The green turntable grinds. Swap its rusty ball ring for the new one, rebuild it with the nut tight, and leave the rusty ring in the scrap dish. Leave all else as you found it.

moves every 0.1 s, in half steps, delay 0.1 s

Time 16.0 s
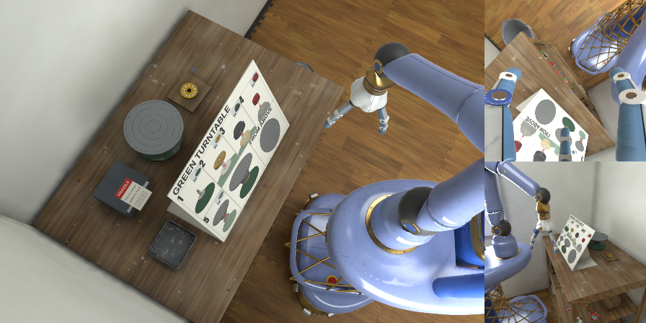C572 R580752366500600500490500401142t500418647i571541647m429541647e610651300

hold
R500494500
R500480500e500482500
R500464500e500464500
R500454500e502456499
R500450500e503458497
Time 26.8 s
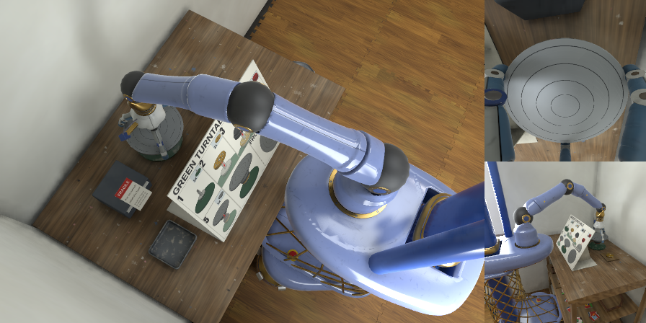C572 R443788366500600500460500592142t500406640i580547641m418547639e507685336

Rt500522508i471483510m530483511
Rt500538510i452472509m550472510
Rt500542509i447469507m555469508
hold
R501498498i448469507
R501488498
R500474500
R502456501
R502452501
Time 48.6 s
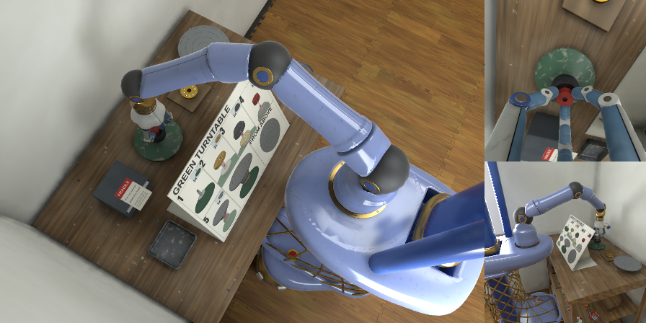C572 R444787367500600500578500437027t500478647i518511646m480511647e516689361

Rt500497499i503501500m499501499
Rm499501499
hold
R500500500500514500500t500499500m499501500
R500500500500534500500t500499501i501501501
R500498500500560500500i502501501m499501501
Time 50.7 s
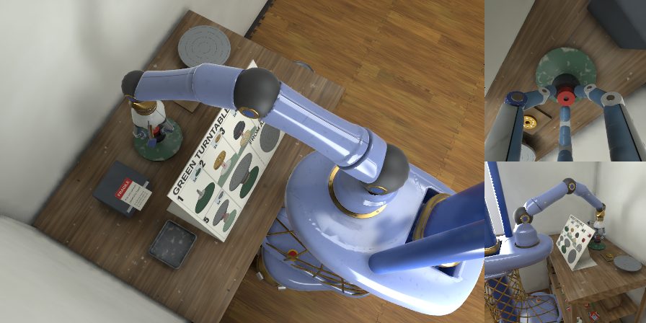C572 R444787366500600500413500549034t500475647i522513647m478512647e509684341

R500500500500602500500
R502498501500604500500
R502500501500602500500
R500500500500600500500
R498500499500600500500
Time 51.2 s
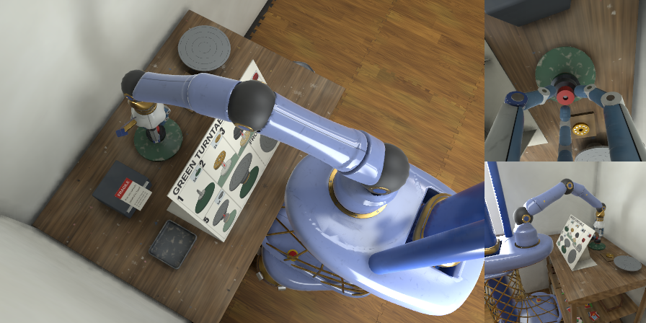C572 R443787366500600500492500600034t500475647i522513647m478512647e507685335

R499500502500602500500
R500500500500604500500
R500498500500602500500
R500500500502602501500
R500500500502602501500t500502500i499499500m502499500
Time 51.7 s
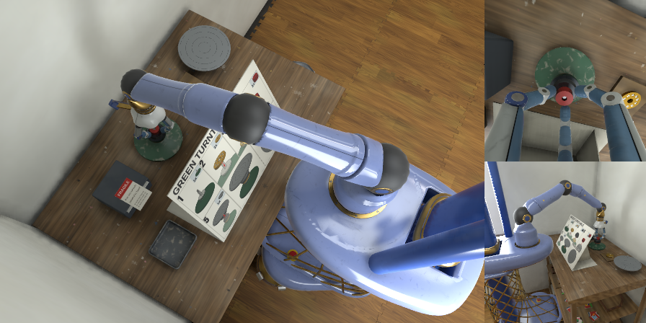C572 R443787367500600500578500562034t500475647i522513647m478512647e505687329

R501500498500582500500t500505500i496497500m505497500
R500498500500554500500t500505500
R502498501500528500500t500505500i495497500m505497500
R502500501t500502499i498499499m502499499
R502500501500488500500t500506497i493496497m507495496
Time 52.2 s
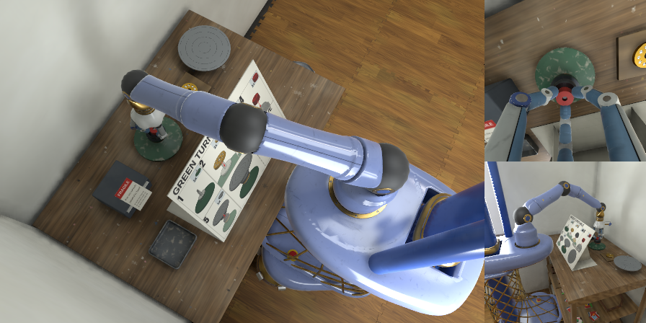C572 R443787366499600500598501521025t500479647i518510647m483510647e504688326

R502500501500466500500t500510495i489494494m511493493
R500500500500440500500t500512494i487493493m514492492
R500498500500414500500t500512495i489493494m514493493
R500498500500400500500t500512494i488492493m515492492
R500498500500398500500t500514494i486490492m517491491
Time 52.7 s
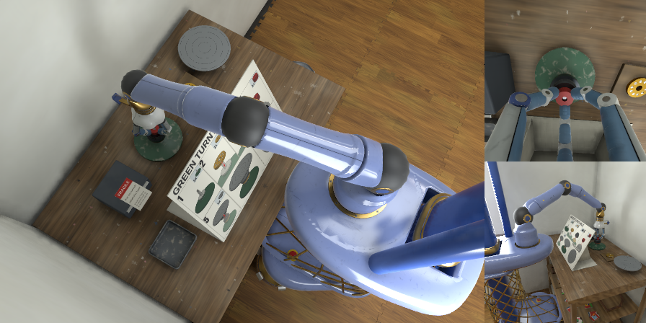C572 R443787366500600500566500575022t500480646i516510646m483509646e505686330

R500498500500398500500t500515493i484489490m519490489
R502498501500396500500
R502498501500396500500t500515493
R503498499500400500500i483489490
R503496499500400500500
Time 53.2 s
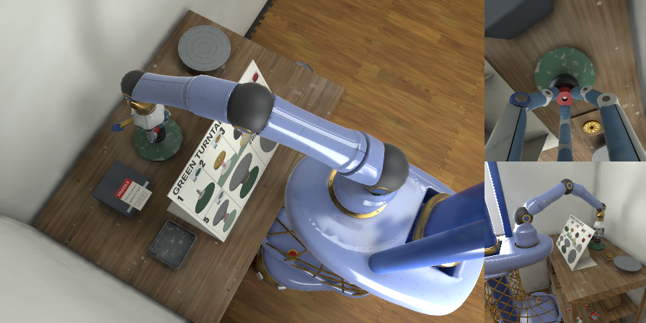C572 R443787366500600500475500597021t500481646i516509646m484509646e508684336

R503498499500398500500
R502498501500398500500
R502498501498398499500
R502498501498400499500
R502498501500398500500
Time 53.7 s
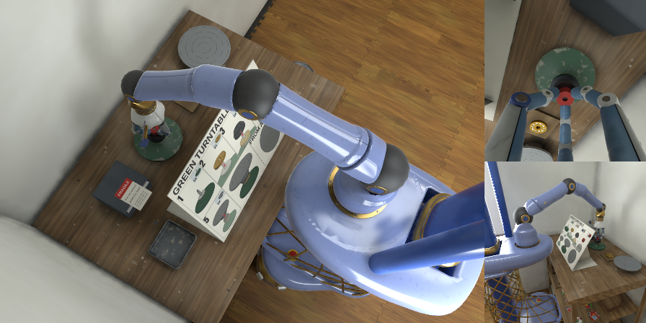C572 R443787366500600500410500543021t500481646i516509646m484509646e509684342

R502498501500398500500
R502498501500398500500
R502498501500398500500
R502498501500398500500
R502498501500398500500
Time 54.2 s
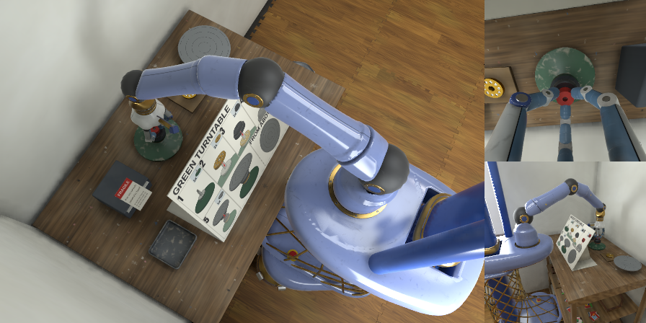C572 R443787366500600500419500441021t500481646i516510646m484510646e512685350

R501498503500398500500
R501498503500398500500
R502498501500398500500
R501498503500400500500
R501498503500398500500
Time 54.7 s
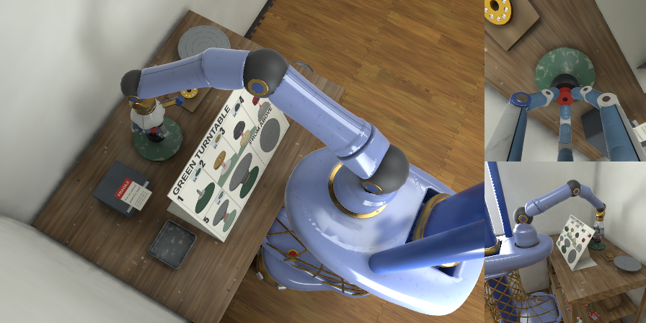C572 R443787366500600500495500400021t500481646i516510646m484510646e514686355

R501498503502398501500i484487489m518488489
R501498503500400500500t500513494i485488491m517489491
R501496503500418500500t500506497i493494496m508495496
R501498503499444502500t500500499i500501500m500501500
R502498501499470502500t500499500i501500500m500501500
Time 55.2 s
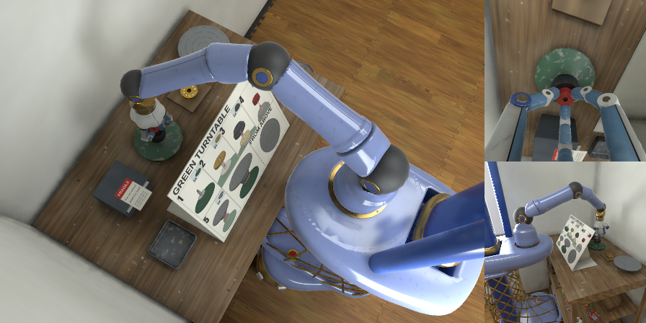C572 R443787367500600500575500434023t500481646i516511646m482510646e516689361

R502498501500490500500t500498500i502500500m500501499
Rt500498500i503500500m500501499
Rt500497500i503501500m499502499
hold
R500500500500514500500
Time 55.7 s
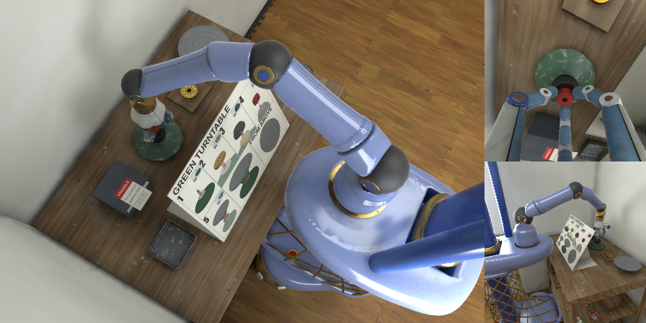C572 R444787367500600500578500437030t500477646i519512646m480512646e517689361

R501500498500534500500
R501498498500560500500
R500498500500586500500t500499500i501501500m499500500
R498498499500598500500i502501500
R500500500500600500500m499500501
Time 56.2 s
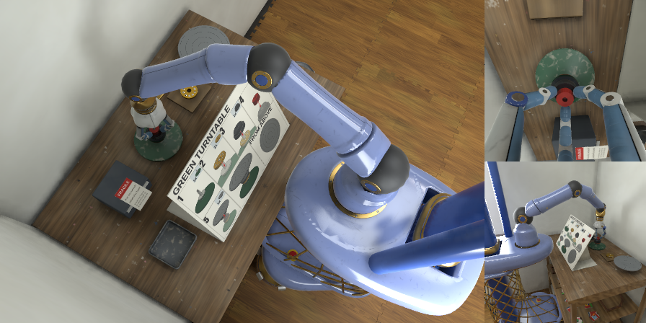C572 R444787367500600500525500403032t500476646i520513646m479512646e515686357

R500500500500602500500t500499501
R500500500500602500500
R500498500500602500500i501500501
R500498500500602500500
R500500500500602500500
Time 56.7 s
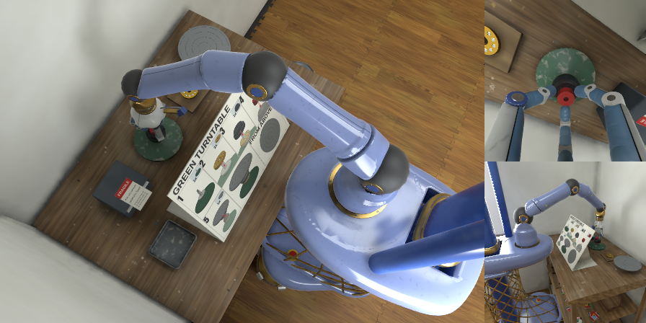C572 R444787366500600500434500425035t500475647i522513647m478513647e513684351

R500500500500602500500
R500500500500602500500
R500500500500602500500
R500500500500602500500
R500500500500602500500
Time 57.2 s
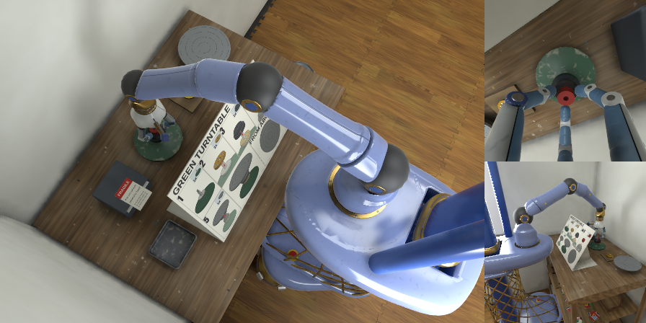C572 R443787366500600500401500513035t500475647i522513647m478513647e510684344

R500498500500602500500
R500498500500602500500
R502500501500600500500
R502500501500600500500
R501500498500602500500
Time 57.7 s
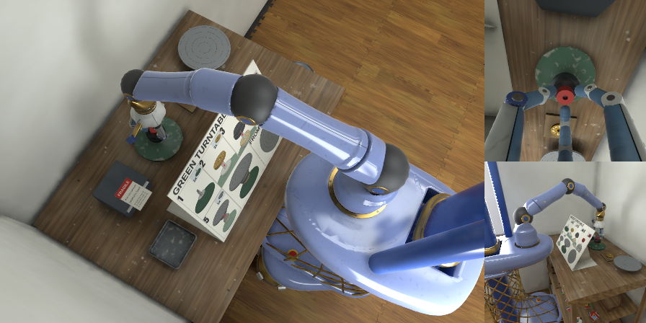C572 R443787367500600500455500589035t500475647i522513647m478513647e508684338

R501500498500602500500
R500500500500602500500
R500500500500602500500
R501500498500602500500
R500500500502602501500
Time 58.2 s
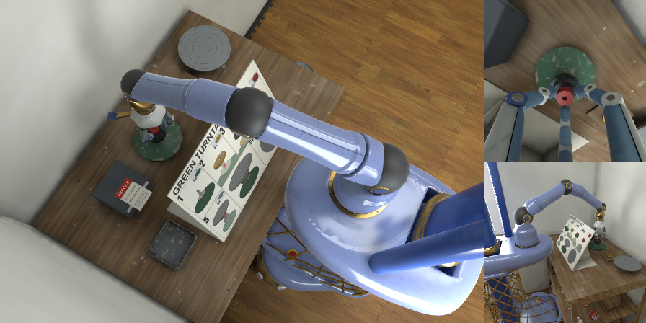C572 R443787366500600499548501588035t500475647i522513647m478513647e506686332

R500500500502604501500
R500500500500600500500t500502500i498499500m501499500
R500500500500582500500t500506500i495497500m505497500
R500498500500554500500
R502498501500528500500t500506500i495497500m505497500
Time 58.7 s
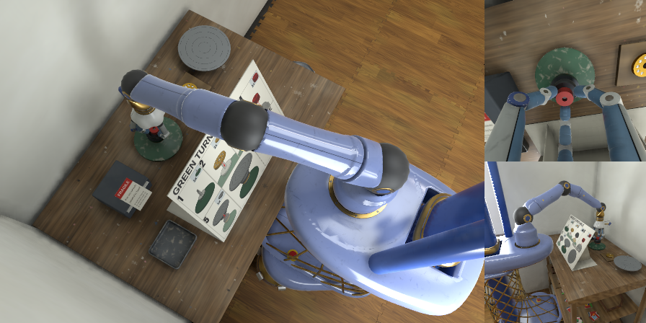C572 R443787366500600500597500526027t500479647i519511647m482511647e504688327

Rt500503498i497498498m503498498
R502500501500488500500t500508496i491494495m509494495
R500500500500466500500t500514493i485491491m515491491
R500500500500440500500t500515492i483490490m517491490
R500498500500416500500t500515493i485490491
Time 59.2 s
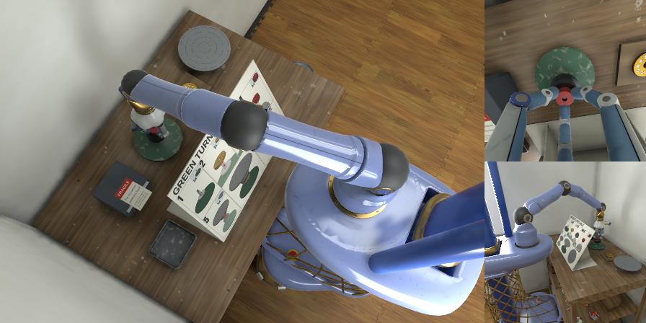C572 R443787366500600500589500546022t500481646i516510646m483509646e505687328

R502498501500402500500t500515493i483489490m518491490
R502498501500398500500m518490490
R502498501500398500500t500515493
R502498501500398500500
R502498501500396500500e507494517
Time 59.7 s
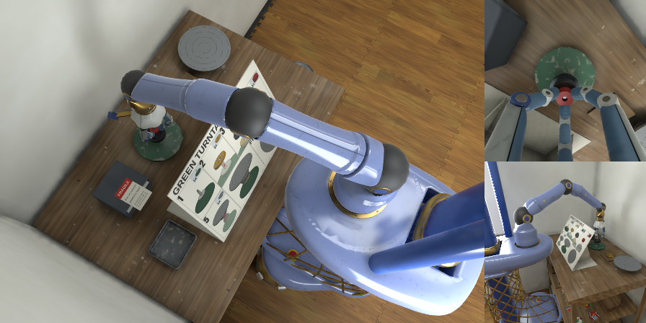C572 R443787366500600500515500599021t500481646i516510646m484509645e507685334

R502498501500396500500
R502498501500398500500
R501498503500398500500
R501498503500398500500
R502498501500398500500
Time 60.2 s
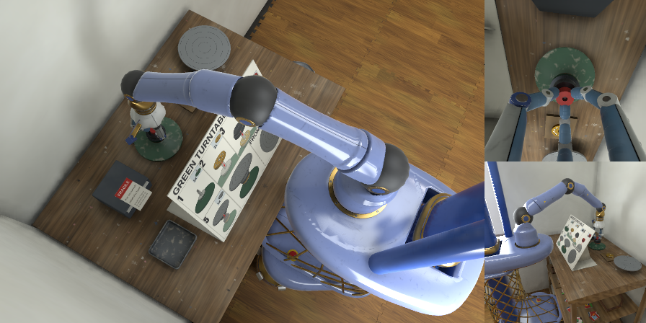C572 R443787366500600500426500567021t500481646i516509646m484509645e509684340

R502498501500398500500
R501498503500400500500
R501498503500398500500
R501498503501398498500
R502498501501398498500
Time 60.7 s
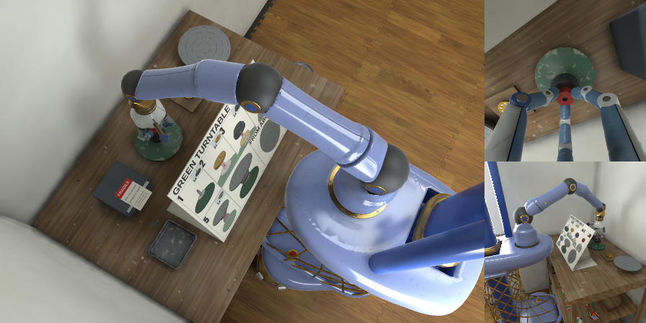C572 R443787366500600500403500476021t500481646i516510646m484509645e511684346

R502498501500398500500i483488490
R501498503500400500500
R501498503500398500500
R501498503500398500500
R501498503500398500500
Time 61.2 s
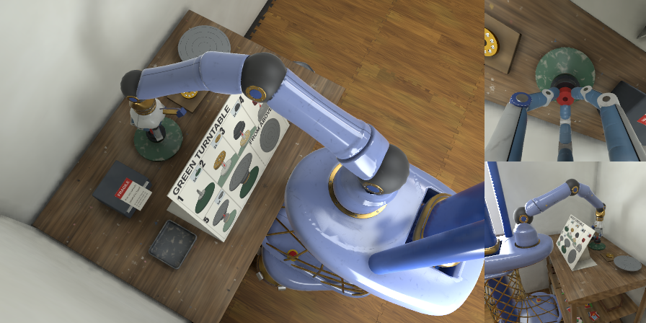C572 R443787366500600500466500406021t500481646i516510646m484509646e514685353

R502498501500398500500
R502498501500398500500
R501498503500398500500
R501498503500398500500t500513494i485488491m516491491
R502498501500418500500t500506497i493494496m508496496
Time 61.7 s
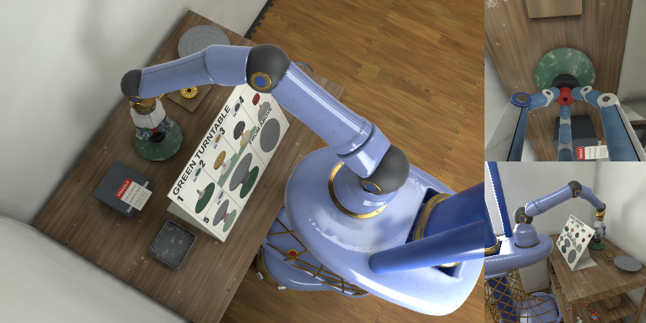C572 R443787366500600500558500419021t500481646i516510646m484509646e516688359

R502498501500446500500t500499500i501500500m501500500
R502498501500472500500t500499500m499500500
R501498503500490500500t500499500i502501500m499501500
R500500500500498500500t500498500i502501500m499501500
R500500500t500497500i503502500m499502499
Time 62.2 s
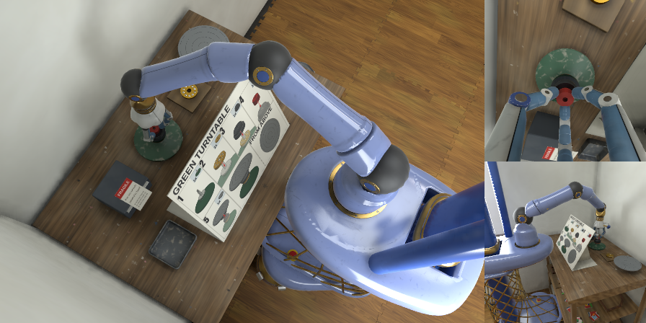C572 R443787367500600500578500437027t500479646i518511646m480511647e516688360

hold
R500500500500502500500i502501500
R501500498500518500500
R501500498500538500500t500499500m499500500
R501500498500566500500i501500500
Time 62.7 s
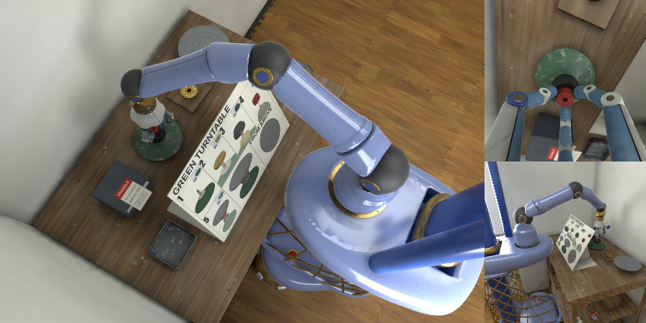C572 R444787367500600500568500427031t500476646i520513646m480512646e516688360

R501500498500590500500t500498500
R500498500500600500500i502500500
R500498500500602500500m499501501
R499500502500602500500
R500498500500602500500
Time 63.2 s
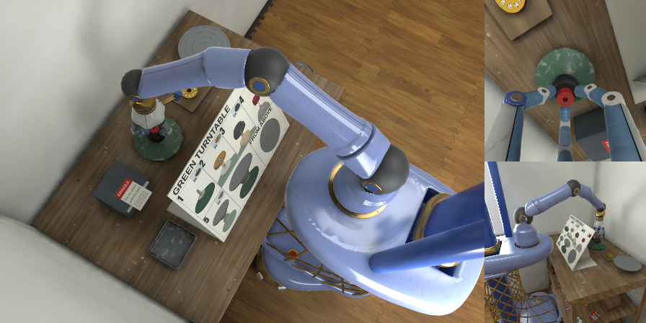C572 R443787366500600500483500402035t500475646i522513646m478513647e514685354

R500498500500602500500
R500500500500604500500
R500500500500600500500
R501498498500600500500
R501498498500602500500
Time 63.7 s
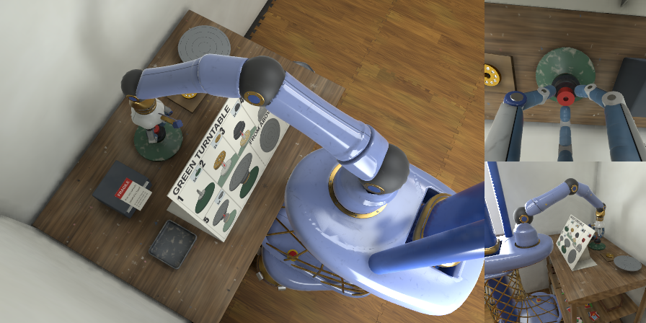C572 R443787366500600500409500459035t500475646i522513646m478513647e512684348

R500500500500602500500
R500500500500602500500
R502500501500602500500
R502500501500602500500
R500500500500602500500
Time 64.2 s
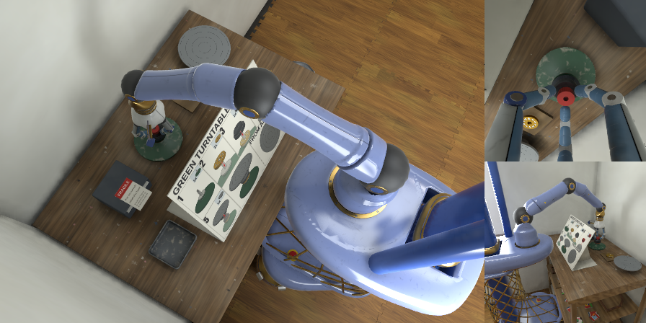C572 R444787366500600500415500553035t500475646i522513646m478513647e509683341

R498498499500602500500
R500498500500602500500
R502500501500600500500
R500500500500602500500
R500500500500602500500
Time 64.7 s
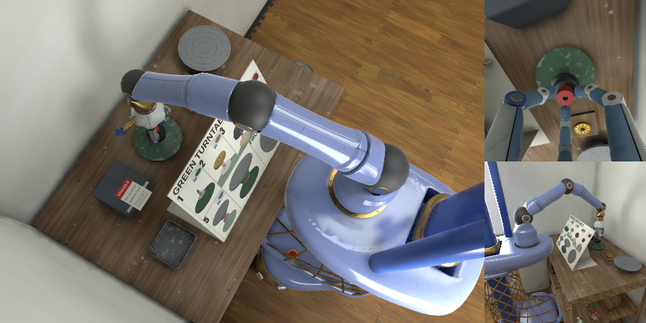C572 R443787366500600500496500600035t500475646i522513646m478513647e507685335

R502500501500602500500
R503500499500602500500
R501500498500602500500
R500498500502602501500
R500498500502598501500t500501501i499499501m502499500
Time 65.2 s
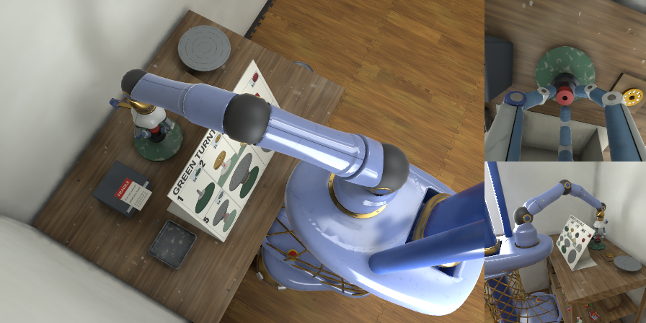C572 R443787366500600500580500559035t500475646i522513646m478513647e505686328

R500500500500578500500t500504501i497498501m505497500
R500500500500550500500t500505500i496498500
R500500500500524500500t500506500i495497500m505497500
R500498500500506500500t500505500i495497500m504498500
R500498500500484500500t500504498i496498498m504498498
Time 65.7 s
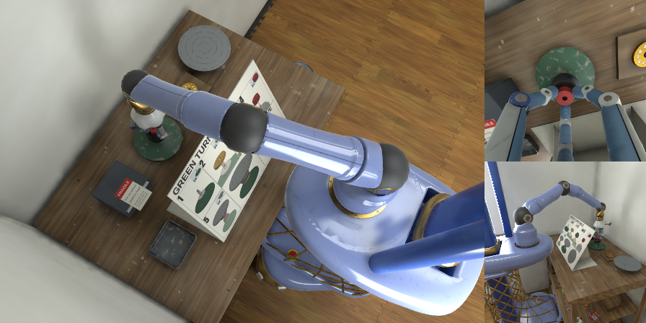C572 R443787366499600500598501521025t500479647i518510647m483510647e504687326

R500500500500460500500t500509495i489494494m511493494
R500500500500434500500t500513493i485491491m516490490
R500498500500410500500t500511495i488492494m514493493
R502496501500400500500t500512494i487491492m516492491
R500496500500398500500t500514494i485490491m517491490
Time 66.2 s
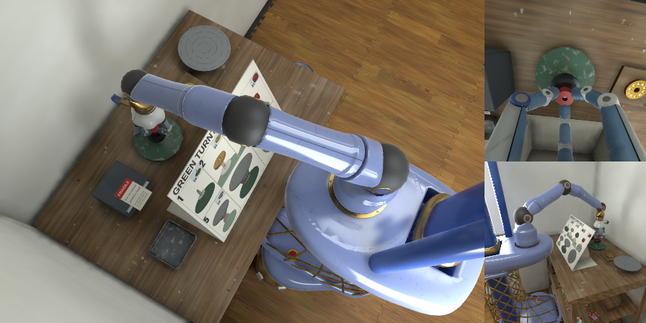C572 R443787366500600500563500577022t500481646i516510646m484509646e506686330

R500496500500398500500t500515493i483488490m519490489
R500496500500398500500
R500496500500398500500
R502496501500396500500
R502496501500398500500
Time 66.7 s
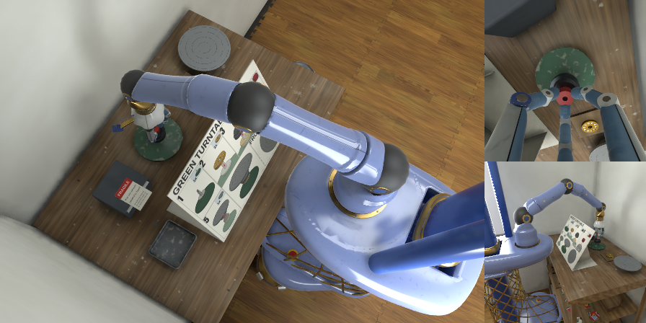C572 R443787366500600500471500596021t500481646i516510646m485509646e508684336

R502496501500398500500
R502496501498398499500
R502496501498398499500
R502496501500398500500
R502494501500398500500
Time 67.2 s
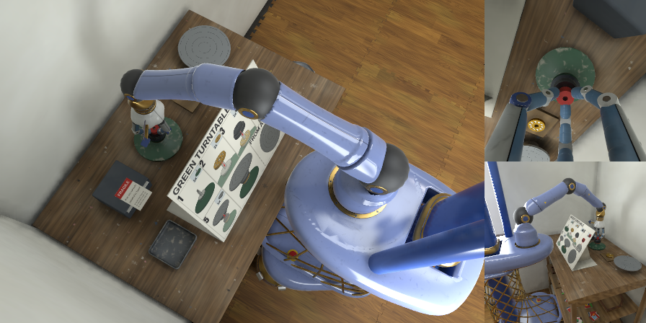C572 R443787366500600500404500530021t500481646i517510646m485509646e510683343

R502496501500398500500
R502496501500398500500
R502494501500400500500
R502494501500400500500
R502494501500398500500
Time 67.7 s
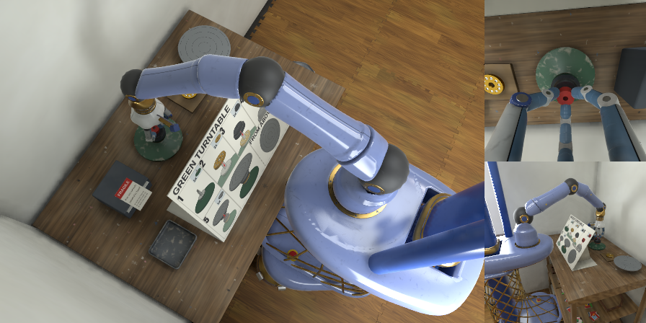C572 R443786366500600500422500438021t500481646i517510646m485510646e513684350

R502494501500398500500
R502494501500400500500
R502494501500398500500i482487488m518488488
R502494501500398500500
R502494501500398500500
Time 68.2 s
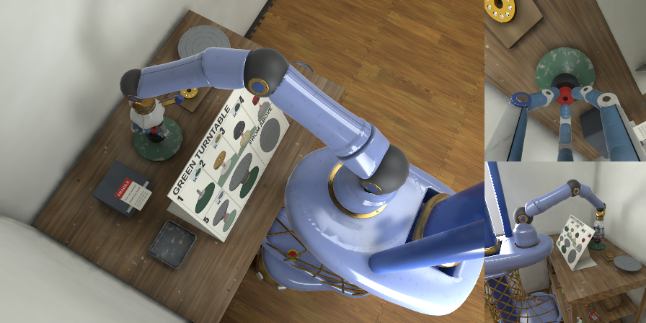C572 R443786366500600500507500400021t500481646i516510646m484509646e515686356

R502496501500398500500
R502500501500402500500i483488489m518489489
R502500501500422500500
R502500501500448500500
R502500501500476500500
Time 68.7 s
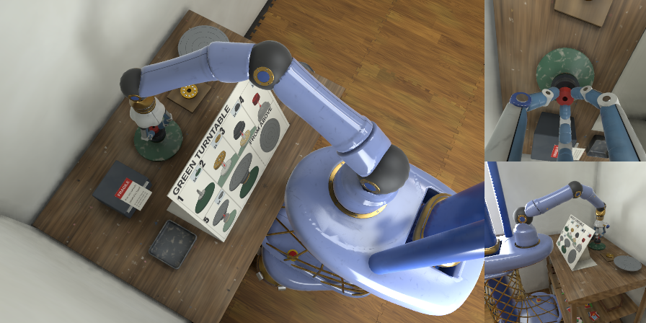C572 R443785366500600500576500435021t500481646i516509645m484509646e517688360

R502500501500494500500
hold
hold
R502494501
R502488501
R500480500
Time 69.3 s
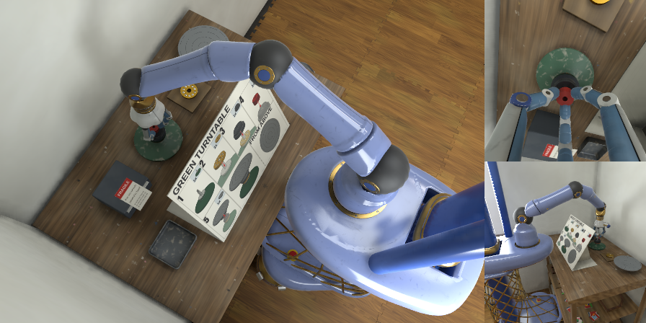C572 R443785367500600500578500437021t500481646i516509645m484509646e517688361

R498476499t500510496i489492494m513493494
R500478500
R503484499
R501492498
hold
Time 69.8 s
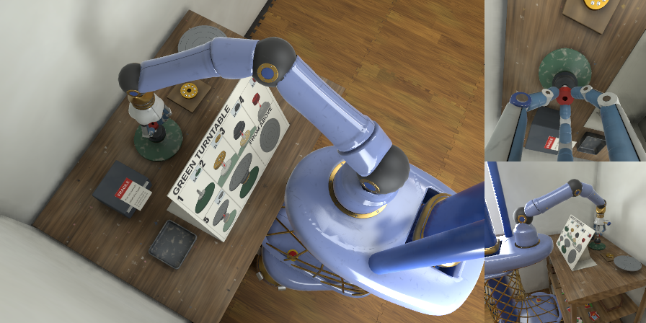C572 R444780367500600500578500437022t500480646i517509646m484509646e518685360

hold
R500498500
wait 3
R500496509500506500500
R498494521500516500500
R496494538500528500500
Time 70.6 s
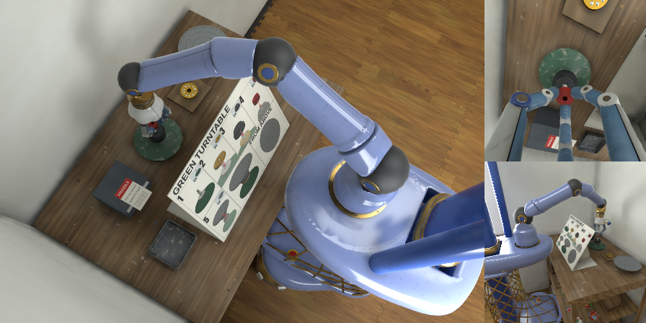C572 R443779368500600500575500434022t500480646i517509646m484509646e518685360

R495498554500540500500
R494510560500548500500
R495522561500552500500t500512494i488492493m513492492
R495534556500554500500t500513493i486491492m515491491
R496542555502554501500t500515493i484490491m517489490
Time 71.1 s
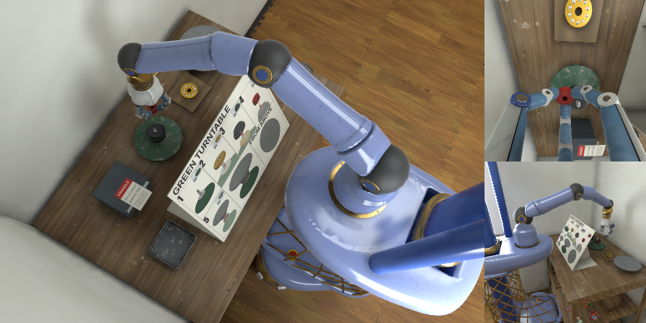C572 R442782383500600500542499409022t500481646i517509646m485509646e516694363

R498546551502552501500t500515493i482489490m517489490
R501548546502546501500
R501554537502536501500
R498560526502524501500
R496556512500512500500t500514493i485490491m515490491
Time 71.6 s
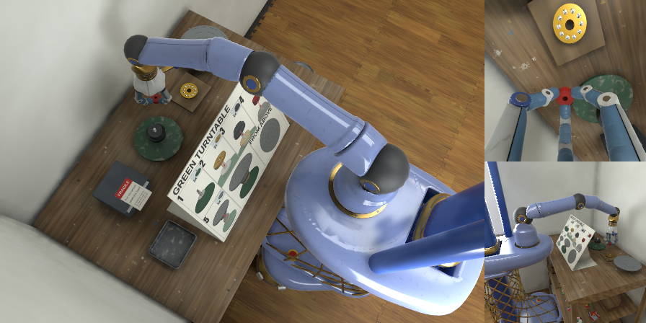C572 R442796395500600500501500400021t500481646i517509646m485509646e512709365

R498548504t500515493i483489490m517489490
R500536500502500501500t500513494i486491492m514491492
R500524500t500508497i491494496m509494496
Rt500503499i497498499m503498499
Rt500499500i501500500m499500500
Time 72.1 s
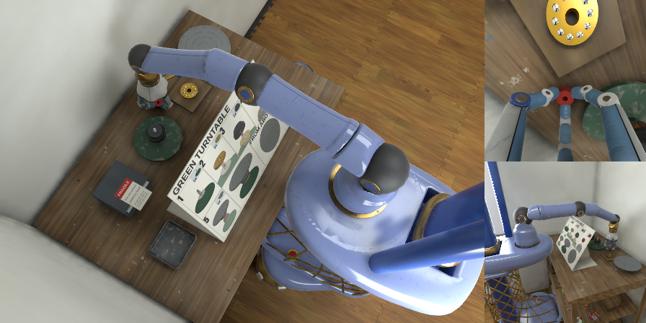C572 R441806396500600500498500400022t500480646i517509646m484509646e511716364

Rt500499500i501500500m499500500
Rt500498500i501501500m499501500
Rt500498500i502501500m498501500
Rt500494500i505503500m494503500
Ri505503500m494503500
Rm495503500
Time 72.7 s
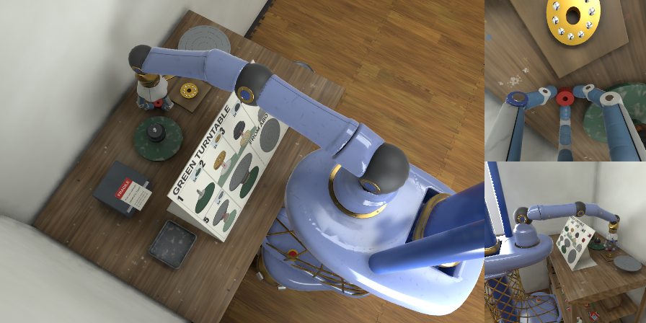C572 R441806396500600500498500400035t500474646i522512646m479512646e511716365

hold
hold
hold
R500488500
R500474500
R500452500
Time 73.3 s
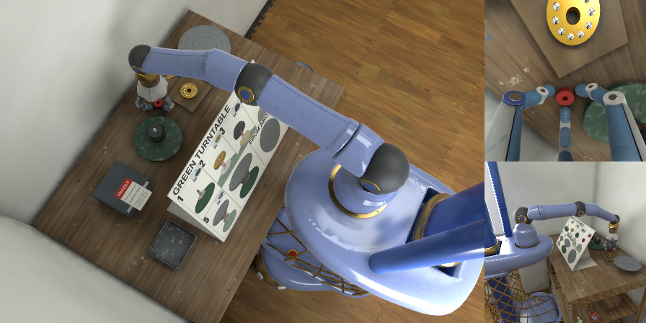C572 R441804396500600500498500400039t500473646i524513646m476514646e512714365

R501434498
R503422495500504500500
R504420488500510500500t500497500i503502500m497502500
R507438474498522499500t500491500i508505500m492504500
R507460461498536499500t500486500i512507500m488507500
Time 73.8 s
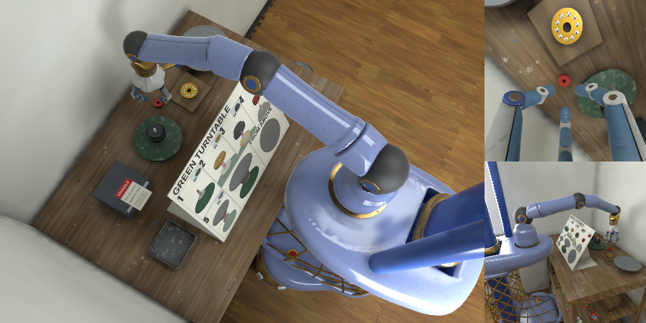C572 R442786394499600501492501400042t500471646i525514646m475515646e514698364

R507472452498544499500t500485500i513508500m486508500
R506476449500550500500m490506500
R504480453500552500500
R505484460498552499500t500498500
R502490470498552499500
